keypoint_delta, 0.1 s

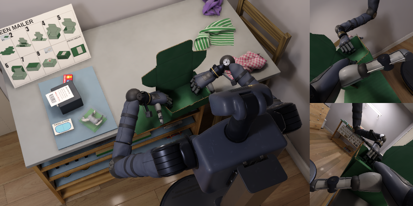R 207 1493 947, -32 94 -15, -82 -35 -45, 35, tips 107 -17 69, 20 37 110, 6 31 103, -7 32 102, -21 40 95. L 41 1490 857, 17 99 0, -88 15 -46, 62, tips 122 -1 33, 22 -83 125, 9 -74 121, -12 -81 121, -33 -82 110. Base. Camera 2307, 0 86 52, 100 0 0

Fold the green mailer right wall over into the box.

R498501502498499498505502501t503501495i500500500m501497496r501499498l500501500 L496507499510500505502497499t500501499i499502500m501500500r500500500l500500500 B500500500
